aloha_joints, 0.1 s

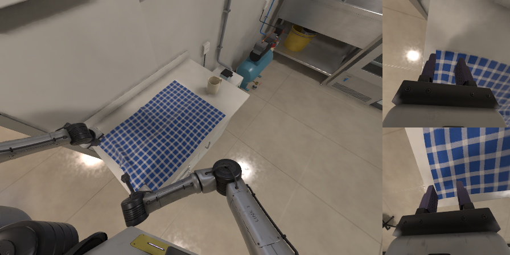R joints 50 -18 -110 108 34 -89 64, 139 225 49, 17 30 -94, 90 -43 2, 42. L joints 76 96 -117 116 47 -57 -69, 292 578 50, 13 32 -94, 94 -34 2, 42. Torso joints 448. Base. Head 18 64. Camera 219 19 696, 42 14 -90, 31 -95 0
[1.330, 1.670, -2.039, 2.025, 0.816, -1.000, -1.212, 0.45, 0.871, -0.307, -1.917, 1.877, 0.585, -1.549, 1.122, 0.45, 0.448, 0.000, 0.000, 0.000, 0.316, 1.118]

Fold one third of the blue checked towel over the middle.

[1.303, 1.651, -2.074, 1.992, 0.772, -0.931, -1.168, 0.45, 0.820, -0.317, -1.943, 1.825, 0.543, -1.538, 1.082, 0.45, 0.449, 0.000, 0.000, 0.000, 0.314, 1.118]
